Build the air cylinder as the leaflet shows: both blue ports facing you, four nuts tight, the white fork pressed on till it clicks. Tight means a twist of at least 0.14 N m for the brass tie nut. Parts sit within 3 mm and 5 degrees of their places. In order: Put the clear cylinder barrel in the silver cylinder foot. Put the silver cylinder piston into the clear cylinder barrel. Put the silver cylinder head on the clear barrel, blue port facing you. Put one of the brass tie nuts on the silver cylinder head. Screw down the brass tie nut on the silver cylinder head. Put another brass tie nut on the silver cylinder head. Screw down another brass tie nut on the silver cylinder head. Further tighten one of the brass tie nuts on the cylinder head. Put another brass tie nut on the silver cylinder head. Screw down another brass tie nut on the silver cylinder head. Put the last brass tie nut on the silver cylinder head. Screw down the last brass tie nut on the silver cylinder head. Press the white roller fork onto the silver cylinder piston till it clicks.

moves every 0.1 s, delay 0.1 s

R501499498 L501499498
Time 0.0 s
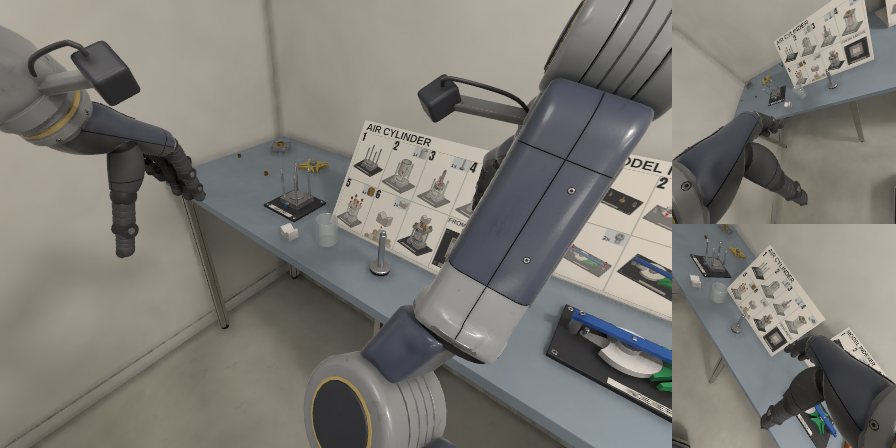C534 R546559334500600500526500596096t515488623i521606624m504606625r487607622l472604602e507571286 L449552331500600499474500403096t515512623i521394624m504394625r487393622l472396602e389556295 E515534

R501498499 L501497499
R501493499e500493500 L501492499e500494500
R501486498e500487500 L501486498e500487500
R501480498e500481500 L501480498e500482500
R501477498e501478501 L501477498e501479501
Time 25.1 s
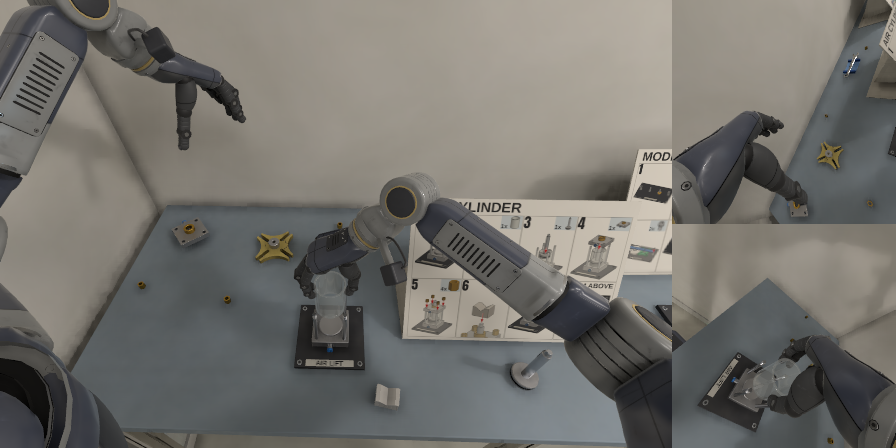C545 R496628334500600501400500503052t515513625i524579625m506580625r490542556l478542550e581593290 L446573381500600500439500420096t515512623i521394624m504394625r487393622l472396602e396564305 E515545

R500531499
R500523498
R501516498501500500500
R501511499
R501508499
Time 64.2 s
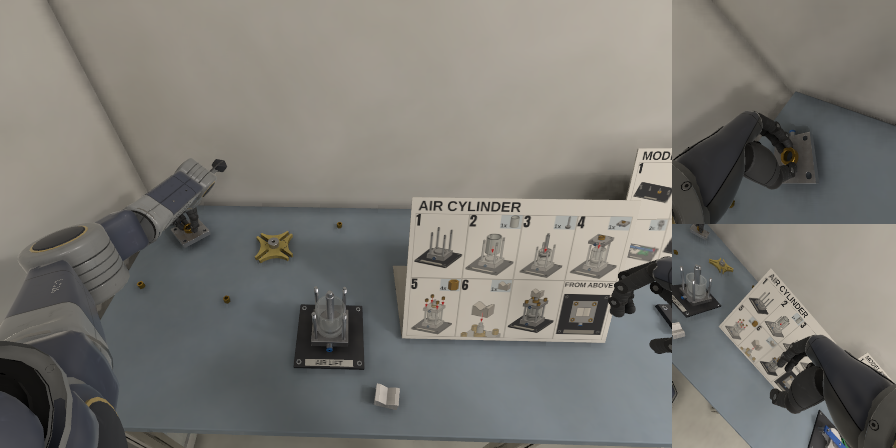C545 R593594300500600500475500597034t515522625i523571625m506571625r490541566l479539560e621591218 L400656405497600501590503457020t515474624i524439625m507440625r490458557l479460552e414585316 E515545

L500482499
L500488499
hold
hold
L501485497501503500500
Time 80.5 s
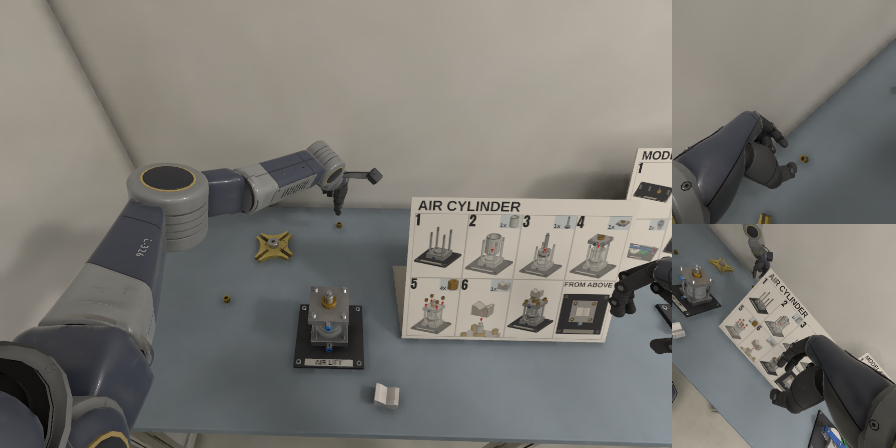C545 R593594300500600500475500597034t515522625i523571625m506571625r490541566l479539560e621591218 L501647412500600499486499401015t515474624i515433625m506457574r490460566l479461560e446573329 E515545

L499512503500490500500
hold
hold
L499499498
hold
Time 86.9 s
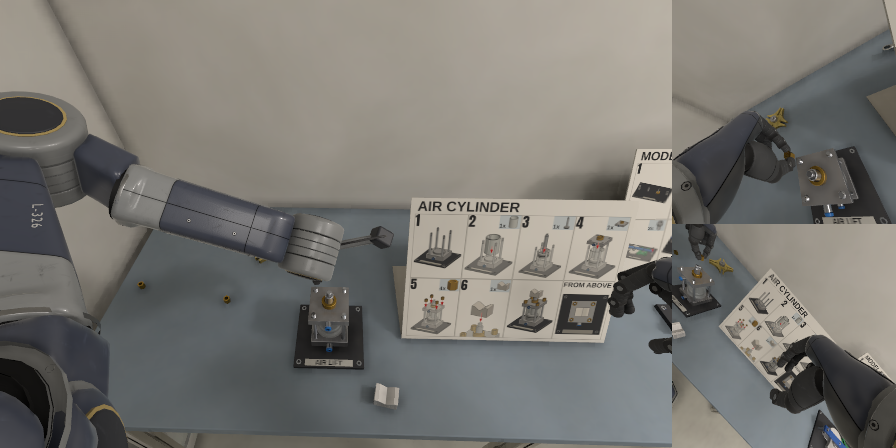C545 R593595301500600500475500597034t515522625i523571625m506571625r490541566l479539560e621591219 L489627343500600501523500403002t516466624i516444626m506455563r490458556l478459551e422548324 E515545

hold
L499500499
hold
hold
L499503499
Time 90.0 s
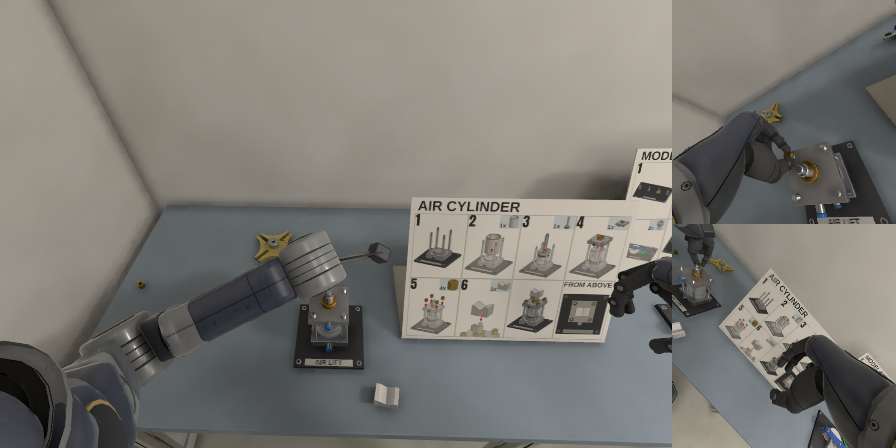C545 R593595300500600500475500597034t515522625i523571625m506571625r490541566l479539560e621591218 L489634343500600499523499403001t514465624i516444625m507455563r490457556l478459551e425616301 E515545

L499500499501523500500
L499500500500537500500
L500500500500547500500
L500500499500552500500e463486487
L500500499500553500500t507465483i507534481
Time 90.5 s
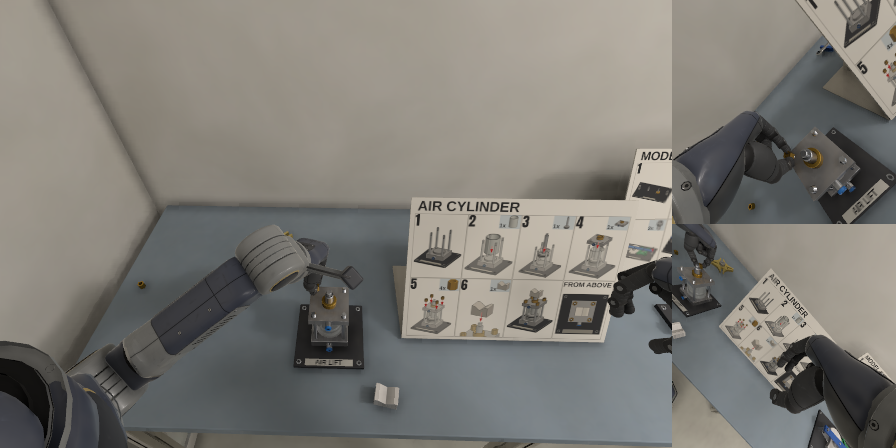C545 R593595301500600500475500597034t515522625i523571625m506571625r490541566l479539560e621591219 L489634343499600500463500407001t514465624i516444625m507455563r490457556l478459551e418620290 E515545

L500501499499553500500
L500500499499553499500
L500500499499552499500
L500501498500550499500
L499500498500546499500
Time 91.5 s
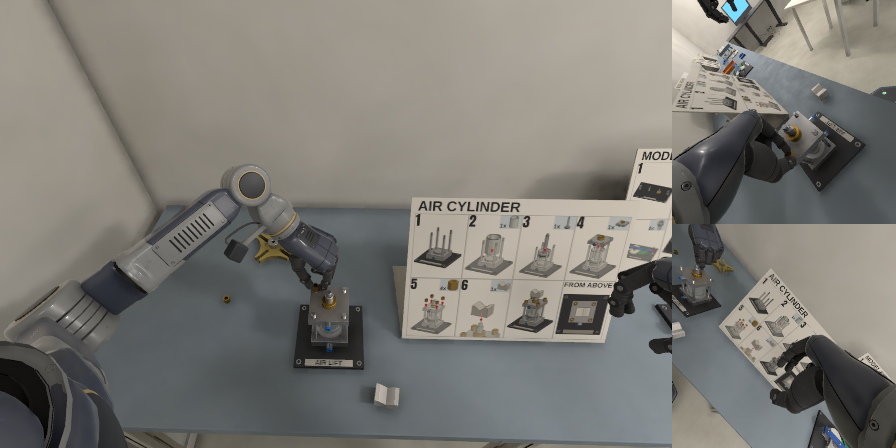C545 R593595300500600500475500597034t515522625i523571625m506571625r490541566l479539560e621591218 L489634342500600500404501529001t518465624i516444626m507455563r490457556l478459551e410601304 E515545

Lt502467484i507533482
Lt501483494i503517493
L499500499500499500500t501500500i500500499
L499501499500487500500t501502500i500499500
L499501499501469500500t501503500i500498500e488509480
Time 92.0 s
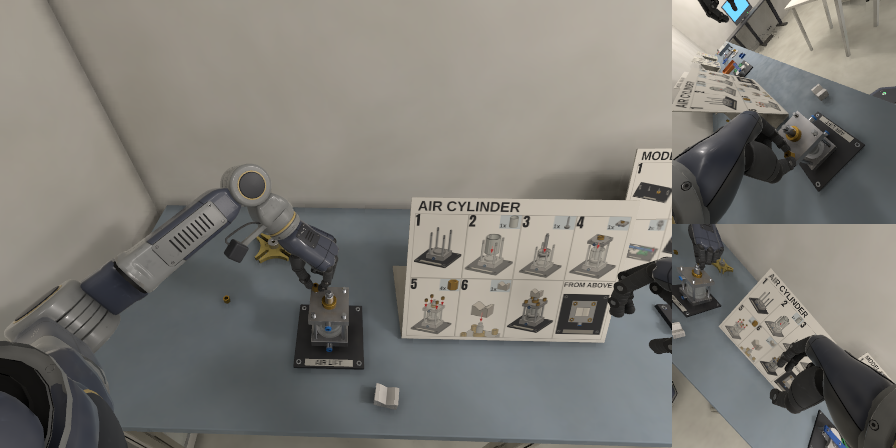C545 R593595300500600500475500597034t515522625i523571625m506571625r490541566l479539560e621591218 L489634342500600500403500526003t517467624i516443626m507455563r490457556l478459551e409601304 E515545

L499500499501458500500t501503500i500497500
L499499499500454500500t500506500i499492500m500501503r500501502l501501502
L499499499500453500500t499504500i499492499m500500504r500503504l501501503
L500499500500453500500t498501500m500501508r500502507l501502506
L500500500500453500500t498499500i500499500l500500504
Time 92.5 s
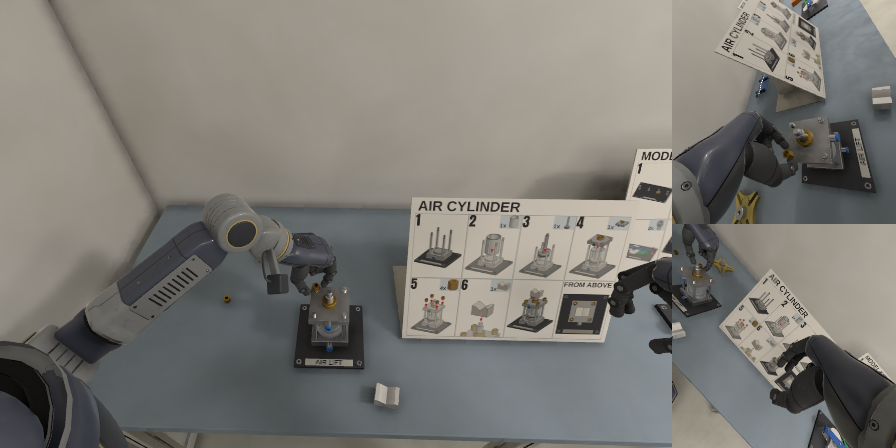C545 R593595300500600500475500597034t515522625i523571625m506571625r490541566l479539560e621591219 L489635342499600500414499448013t517473624i515435625m507456566r490459559l478460553e405609292 E515545

L499500499501453500500m500499504l500501503
L499499499501453500500t499499500m500500502r500500502l500500502
L499499499500453500500m500501503r500500502
L499500499500453500500m500501503r500500502l501500502e535508519
L499501499500454501500r500500502
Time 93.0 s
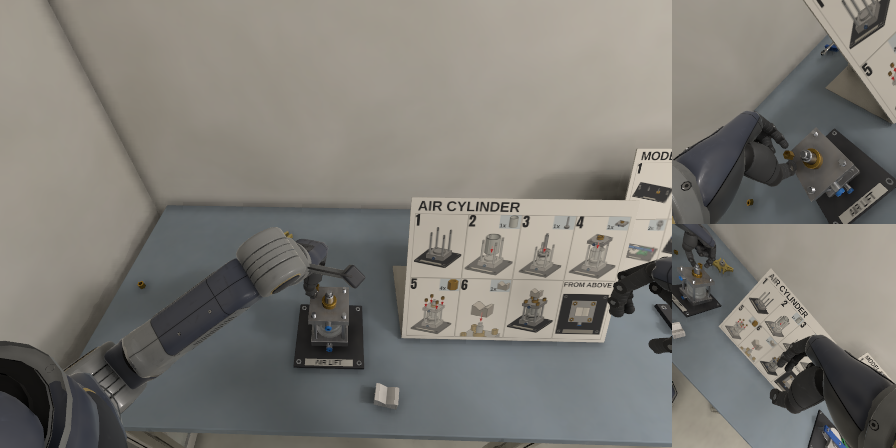C545 R593595301500600500475500597034t515522625i523571625m506571625r490541566l479539560e621591219 L489634343501600500486500401011t515471624i515434626m507457572r490459564l478461558e417619290 E515545

L499501499500465501500
L499501498500484501500l500500501
hold
hold
hold
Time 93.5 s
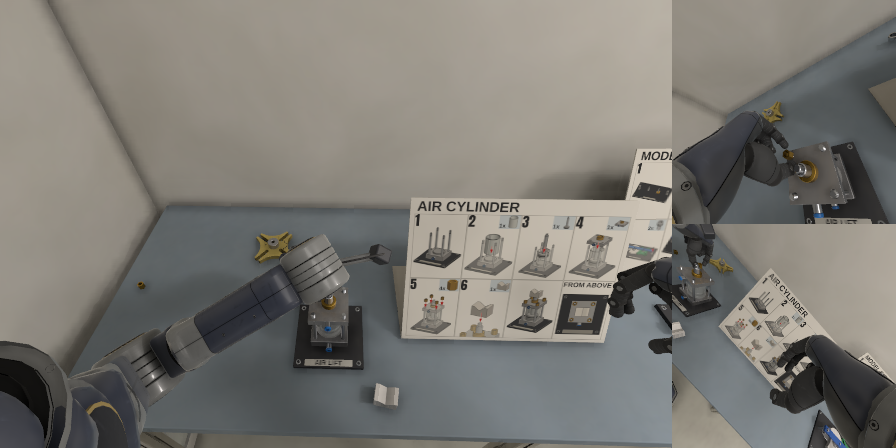C545 R593595300500600500475500597034t515522625i523571625m506571625r490541566l479539560e620591218 L489635342500600501526501403011t515471624i515435626m507457574r490459566l478461559e429621296 E515545

hold
hold
L499500500
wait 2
Li500501500
Lt500495500i500506500
hold
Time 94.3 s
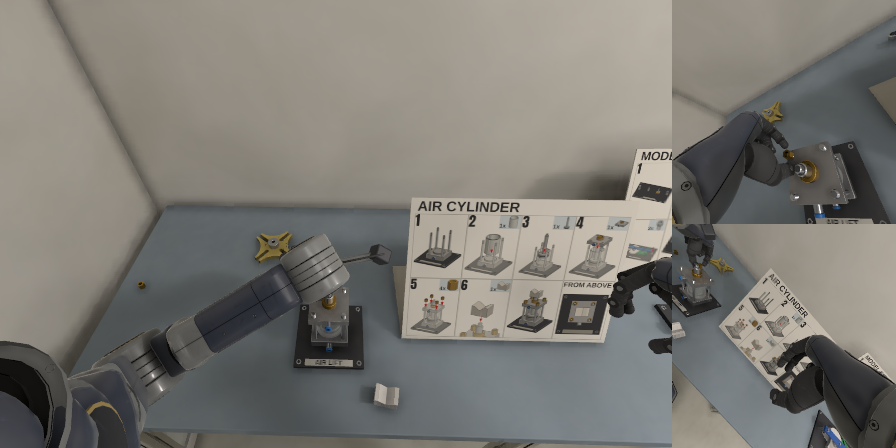C545 R593595300500600500475500597034t515522625i523571625m506571625r490541566l479539560e621591218 L489635342500600500525500403011t515471624i515435626m507457574r490459566l478461559e429621296 E515545

L499500500500501500500i501506500
L499500500500505500500t500499500i500502500
L499500499500515500500t500493498i501508498r500500499l501500499e486498495
L499500499500527500500t501485495i502515494m500500497r500500497l501500497
L499499500500539500500t502481493i504520492
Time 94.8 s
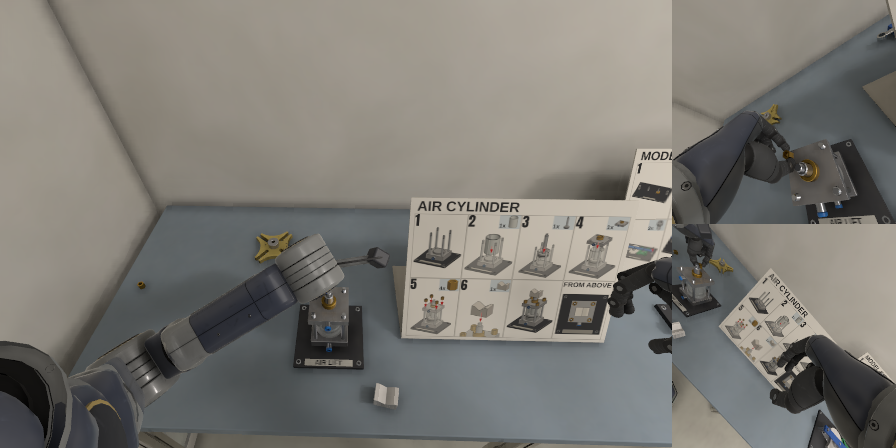C545 R593595300500600500475500597034t515522625i523571625m506571625r490541566l479539560e620591218 L489635343500600500515500401003t515467624i516441626m507457574r490459566l478461559e426620295 E515545

L500499499499548500500i503517493m500500497r500500497e462489483
L500499499500553499500m500500497r500500497l501500498
L500499499500554499500t502483494m500500497l501499498
L499499499500553499500m500500497r500500497l500499498
L499500499500553499500t502484495i503516494m500500497r500500497l500500498
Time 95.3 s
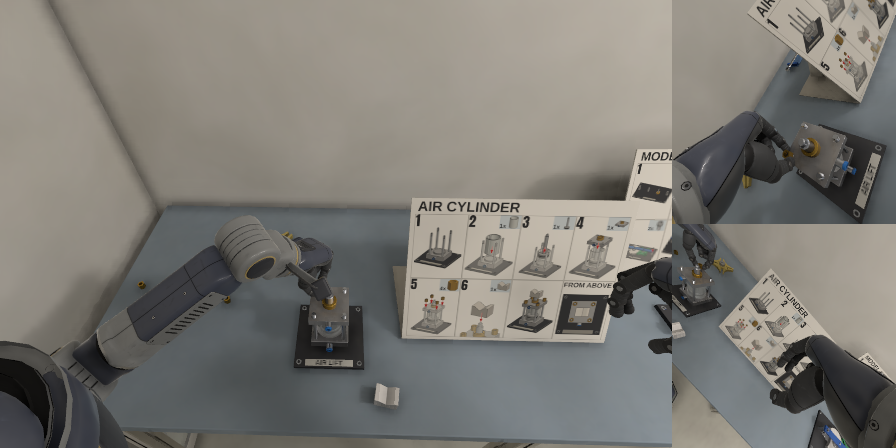C545 R593595301500600500475500597034t515522625i523571625m506571625r490541566l479539560e621591218 L489635342499600500426499433001t515465624i516443625m507456569r490459561l479460555e406611290 E515545

L499499499500551499500
L499499499500549500500t502485495i503515494m500500497r500499497l500499498
L499499500499543500500t502486495i502515494m500500497l500499498
L499499500499535499500t502488496i502513495
L499499499500521499500t501489496i501513495m500499498r500499498l500499499
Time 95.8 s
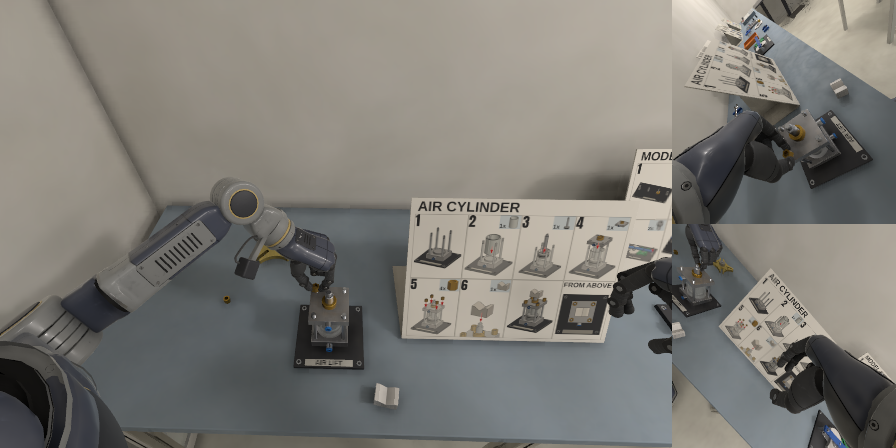C545 R593595300500600500475500597034t515522625i523571625m506571625r490541566l479539560e621591218 L489635342499600500400499508001t515465624i517442625m507456565r490459558l479459552e406602300 E515545

Li502512496l500499499
Lr500499499
Lt501488496i502513495r499499499
Lt501491497i502511496r500499500
Lt500497499i500504499r499500500
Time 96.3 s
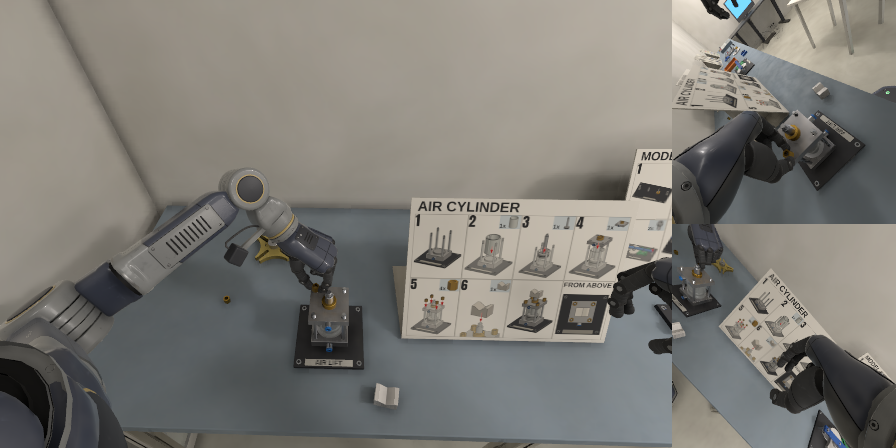C545 R593595300500600500475500597034t515522625i523571625m506571625r490541566l479539560e621591218 L489635342500600500403500526002t516465624i516442626m507455563r490458556l478458551e408601303 E515545

L499499499500496500500t500501500i500499500r500501500
L499500499500480501500t500502500i499498500e492504489
L499500499500463501500t500503500i499497500
L499499499500455500500t500504500i499496500
L499499499501453499500t500502500i500497500
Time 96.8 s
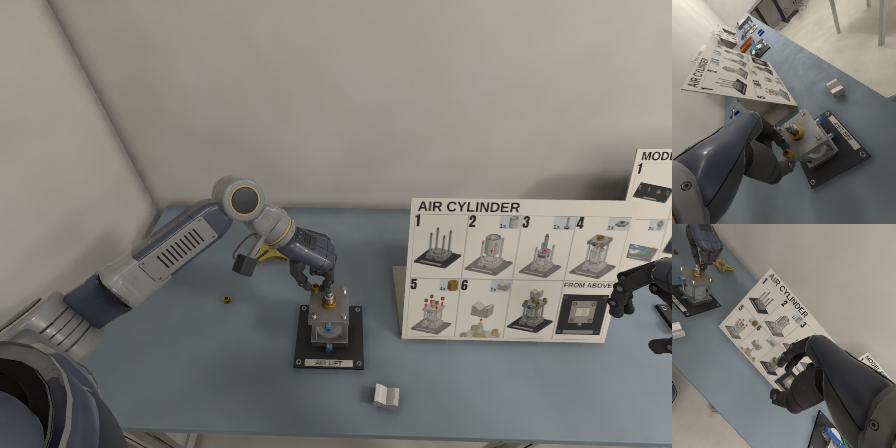C545 R593595300500600500475500597034t515522625i523571625m506571625r490541566l479539560e621591218 L489635342499600500400499497005t515467624i515439626m507455563r490458556l478458551e405603298 E515545

L500499499501452499500
L500499499500452499500i500498500m500500502r500500502l500501501
L500499500500452500500t500501501m500501505r500501506l500502504
L500499500500452500500m500501504r500501505l500501503e525517507
L500499499500452500500m499501507l501501505
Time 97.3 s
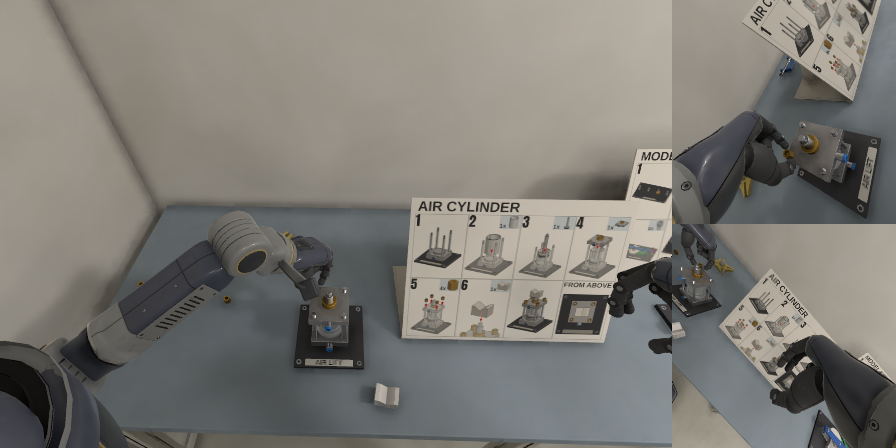C545 R593595301500600500475500597034t515522625i523571625m506571625r490541566l479539560e621591219 L489635343500600500440500420009t515470624i515435626m507456565r490459558l478459552e408614289 E515545

L499499499500452501500t500501500m499500504r500500502
L499500499500452501500m499499504r500500502l500500503e541507523
L499500499500456501500m500500502r500500502l500500502
L499500498500472501500m500500502r500500502l500500502
Lm500500502r500500502
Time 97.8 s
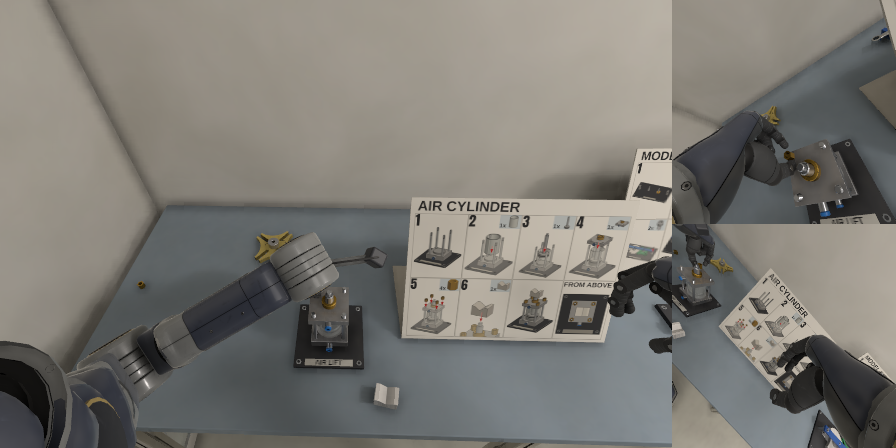C545 R593595301500600500475500597034t515522625i523571625m506571625r490541566l479539560e621591219 L489634343501600501524500403011t515471625i515435626m506456571r490459563l478460557e427619298 E515545

Lm500500502r500500502
Lr500500502
Ll501501501
hold
Lt500494500i500506500
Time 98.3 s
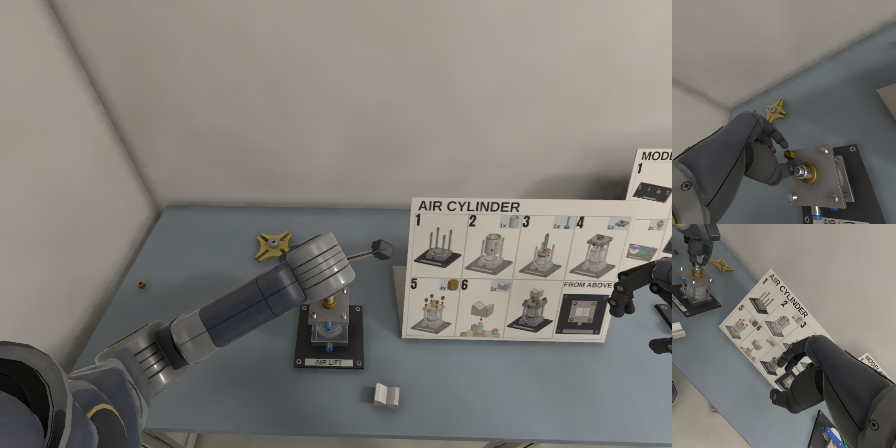C545 R593595300500600500475500597034t515522625i523571625m506571625r490541566l479539560e621591218 L489635342500600500532500405011t515471625i515435626m506457574r490460566l479461559e430619299 E515545

hold
L499500500500501500500i501506500
L499500500500502500500t500496499i501505499
L499499499500509500500t501489496i502511496m500500498r500500498l500499498
L499499499500520500500t501488496m500500497r500500497l501500497e480497492
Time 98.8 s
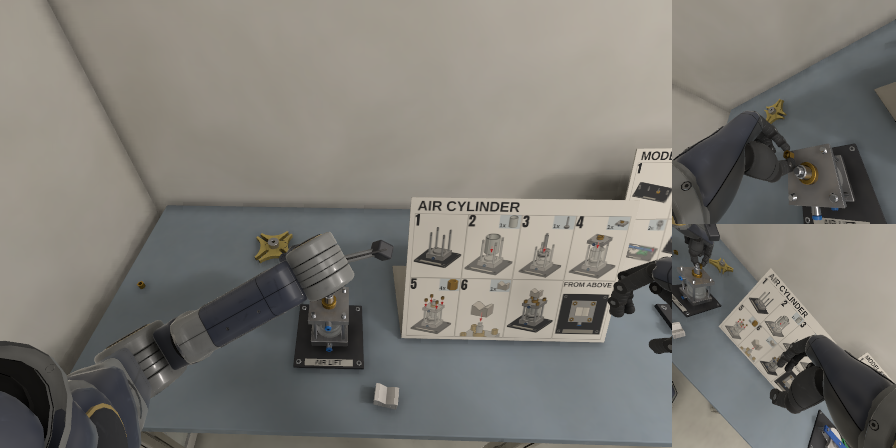C545 R593595300500600500475500597034t515522625i523571625m506571625r490541566l479539560e621591219 L489635343500600500529500404003t515467625i516441626m506457574r490460566l479461560e429619299 E515545

L499500500500533500500i502511496m500500497
L499499500500545500500t501485495i502514495m500500497r500500497l501500497
L500499499500551500500t502482493i503516493m500500497r500500497e459488482
L500500499500553499500m500500497l500500498
L499500499499554499500i503517493m500500497r500500497l500500498
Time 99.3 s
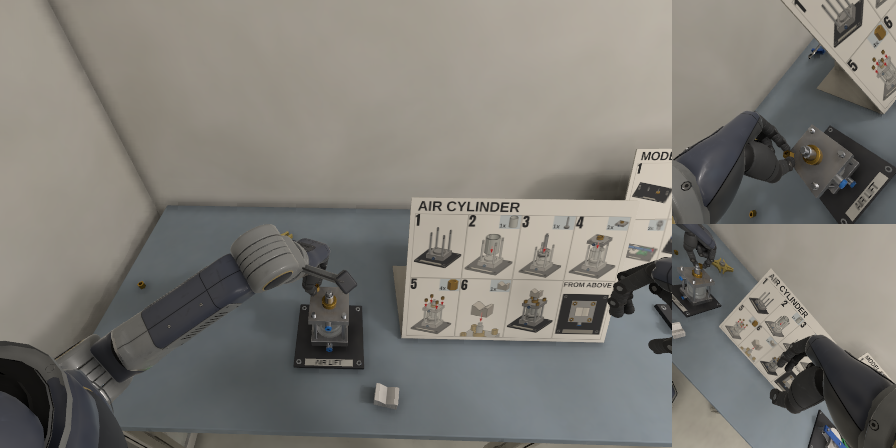C545 R593595301500600500475500597034t515522625i523571625m506571625r490541566l479539560e621591219 L489635343499600500456499410001t515465624i517443625m506456569r490460561l479461555e413616291 E515545

L500499499500554499500t502481494i502518493m500500497l500500498
L500499499500552499500t502479492i502521491m500500497r500499497l500499498
L499500499500550499500t503478492m500500497r500499497l500499498
L500500499500546499500t503480493i502520492
L500499499499540500500t505483494i500518493m500499498r500499498l500499499
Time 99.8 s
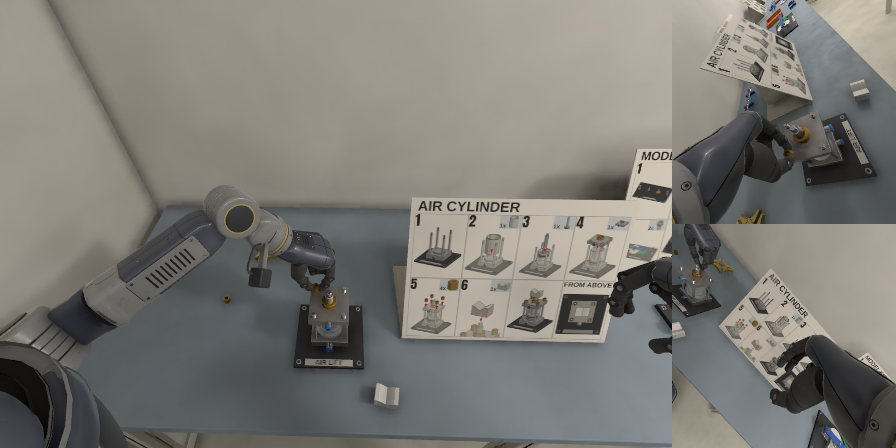C545 R593595301500600500475500597034t515522625i523571625m506571625r490541566l479539560e621591218 L489635343500600501401500486000t513464624i520443625m506456565r490459558l479460552e403603295 E515545

L500499499499529500500t506485495i498515494l500499499
Lt508488496i496513494r499499499
L499499499501503500500t507490497i498510496m500499499r499499499l500499499
Lt505491497i499508497r499498499
L499500499500500500500t503492497i500507497
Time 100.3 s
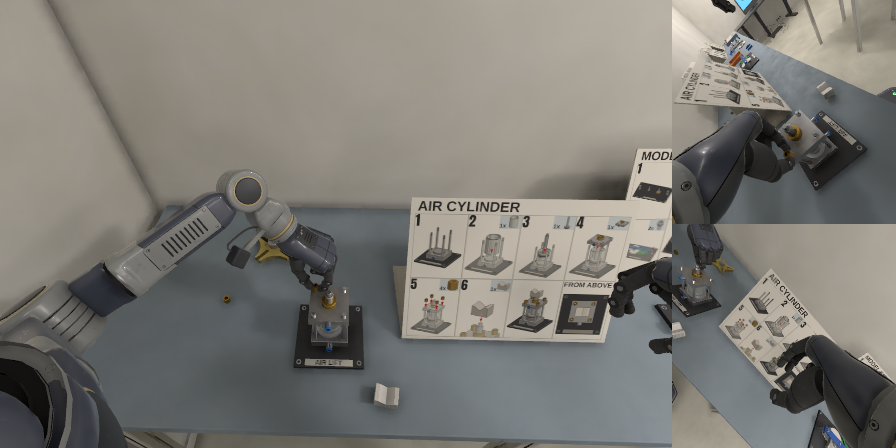C545 R593595300500600500475500597034t515522625i523571625m506571625r490541566l479539560e621591218 L489635342500600500402500520002t516465624i516442625m506455563r490458556l478458551e406600303 E515545

Lr500499500
Lt501496499i501504499
L499499499500499500500t500500501i500501500r500501500
L499499499500488500500t500502500i500499500
L499500499500471500500t500503500i500498500e489507482
L499500499500458500500t500504500i499496500
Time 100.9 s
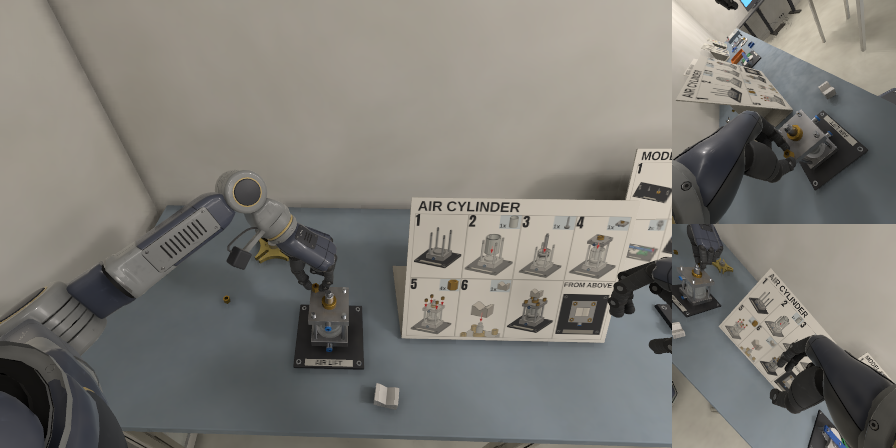C545 R593595300500600500475500597034t515522625i523571625m506571625r490541566l479539560e621591218 L489635342500600500401500513004t516467625i516441625m506455562r490457556l478458551e406600301 E515545

L499499499501454500500t500504500i499496500
L500499499501453500500
L500499499500453499500m500501501r500500501l500501501
L500500500500453499500i500499500m500499504r500500503l500502504
L500500500500453500500t499500500m500500505r500501503l501503504
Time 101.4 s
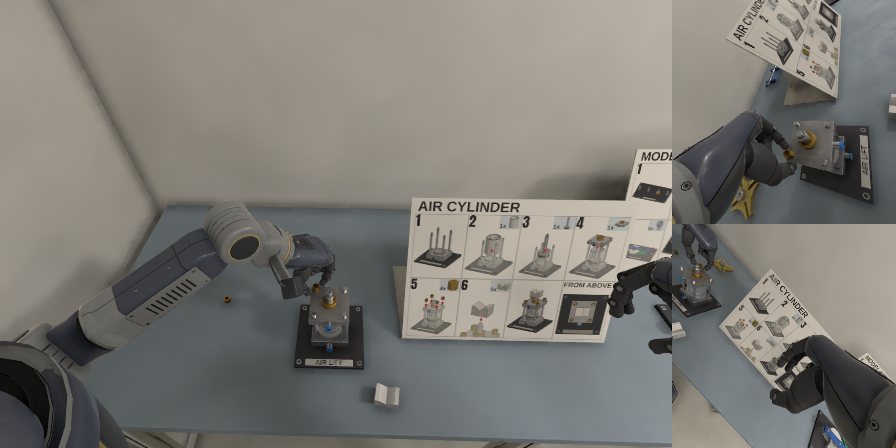C545 R593595301500600500475500597034t515522625i523571625m506571625r490541566l479539560e621591219 L489635342500600500424500435011t516471624i515436625m506455563r490458556l478458551e404608291 E515545

L500499499500453501500m500501508r500502507l501501505e531516513
L499499499500453501500r500501504
L499500499500453500500m500500504l500500502e540510522
L499501499500453500500m500500502r500500502l500500502
L499500499500463501500m500500502r500501503
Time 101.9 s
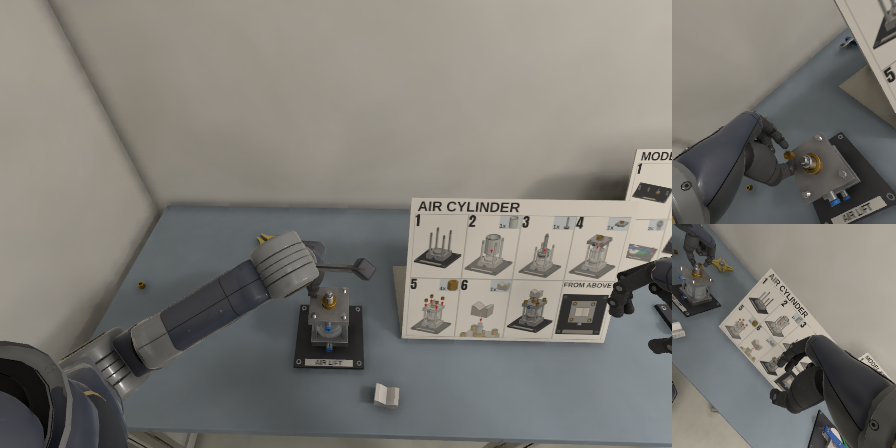C545 R593595301500600500475500597034t515522625i523571625m506571625r490541566l479539560e621591219 L489635343501600500502500400011t515471624i515435625m507456571r490459562l478460557e420617296 E515545

L500500498500482502500
Lm500500502r500500502l501500502
L498500499
L498500499499500500500
hold
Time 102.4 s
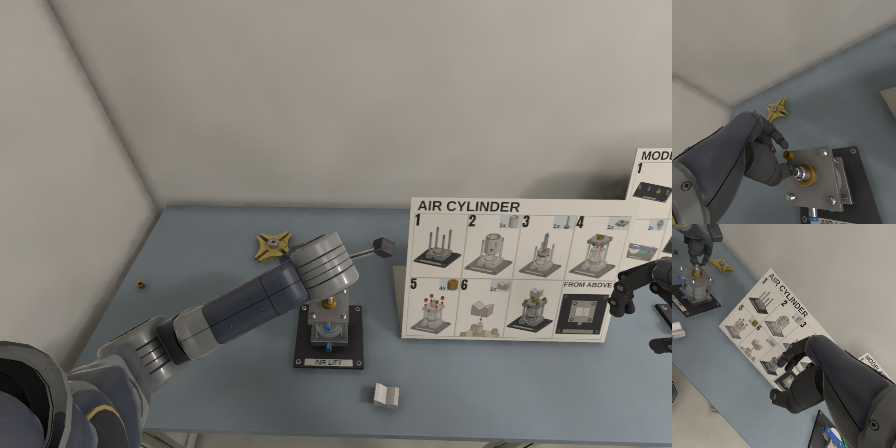C545 R593595300500600500475500597034t515522625i523571625m506571625r490541566l479539560e621591218 L489634342500600501535501406011t515471624i515435625m507456574r490460566l479461559e430618300 E515545

hold
Lt500495500i501505500
L499500500500501500500
L499500500500502500500i501505500
L499500499500504500500t499500500i500501500
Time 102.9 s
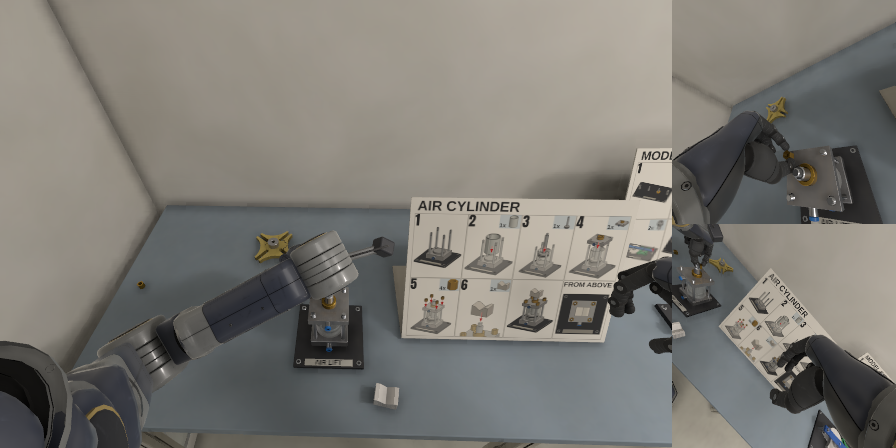C545 R593595300500600500475500597034t515522625i523571625m506571625r490541566l479539560e621591218 L489635343500600500535500406005t515468624i516439626m507456574r490460566l479461559e430618300 E515545

L499499499500515500500t501492497i501508497m500500499r500500499l500500499e485497495
L499500499500527500500t502482494i503517493m500500497r500500497l500500497
L499500499500539500500t503472489i505526488e463494483
L499499499500548499500t503469486i505529485m500500497r500500497
L499499499500553499500t504468485i505529485m500500497r500500497l501499498e457484482
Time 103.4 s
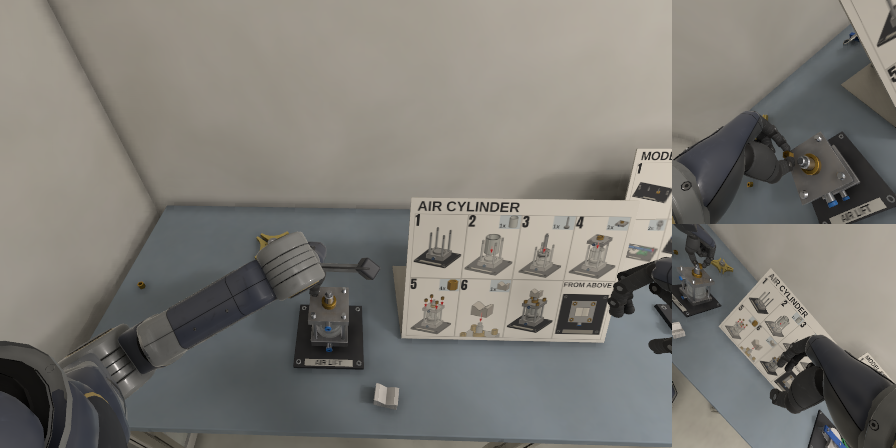C545 R593595300500600500475500597034t515522625i523571625m506571625r490541566l479539560e620591218 L489635342499600499487499401000t515465624i516443624m507456571r490460563l479460557e420617296 E515545

L499499499500553500500t504470486i506528486m500500497l501499498
L499499499500552500500t503472487i505526487m500500497r500500497l501499498
L499500500500551499500t503477490i505523489m500500497r500500497l500500498
L499500500500550499500t503479492i504521491m500500497l500500498
L499499500500548499500t502481493i503519492m500500497r500499497l500500498
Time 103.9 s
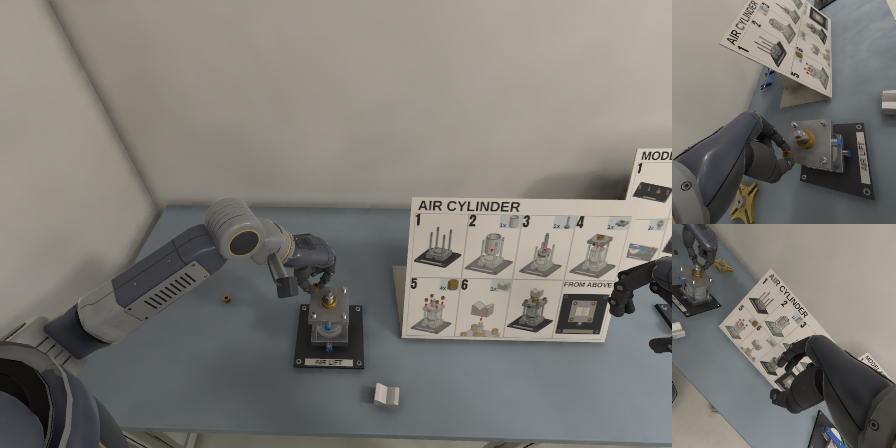C545 R593595301500600500475500597034t515522625i523571625m506571625r490541566l479539560e621591219 L489635342499600500411499455000t515464624i516443625m507456567r490460559l479460554e402605293 E515545

L499499500499543499500t502482494i503518493m500500497l500499498
L499500500499537499500t501483494i503517493
L499499500500523499500t501484494i503516494m500499498r500499499l500499499
Li503515494
Lt501485494r500499499
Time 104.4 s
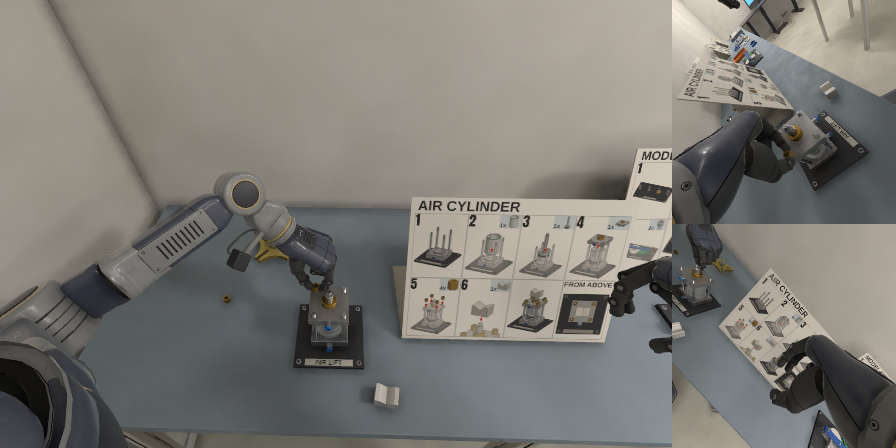C545 R593595301500600500475500597034t515522625i523571625m506571625r490541566l479539560e621591218 L489635342501600500401501516001t516465624i516442625m507455563r490459557l478458551e405599302 E515545

Lt501484494i503517493r499499499
L500500500t501487496i502514495
Lt500495498i500505498r500500501
L499500500500497501500t500501500i500499500r501501501
L499500500500482501500t500502500i499498500e493501491
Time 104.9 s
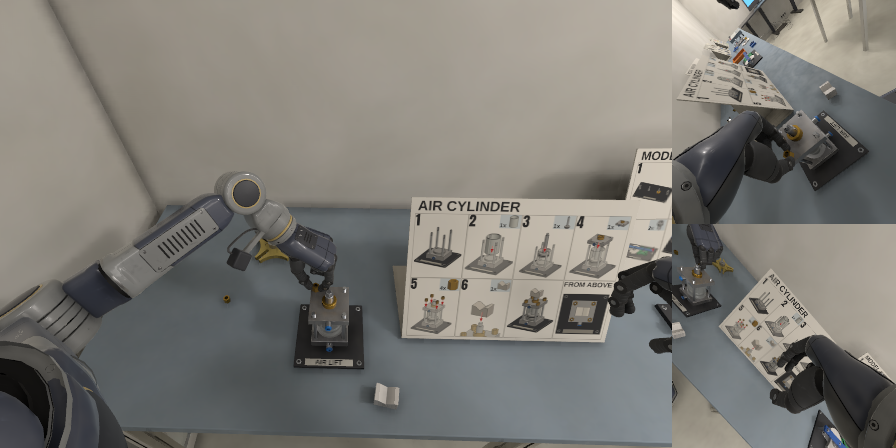C545 R593595301500600500475500597034t515522625i523571625m506571625r490541566l479539560e621591219 L489635342500600500401500515003t516466624i517442625m507455563r490458556l478458551e405599302 E515545

L499500499500464500500t500503500i500497500
L499499498500455500500t500503500i500497500
L500499498500454500500i500497500
L500499499500453499500
L500500500501452499500t500501500m500501502r500500501l500501501
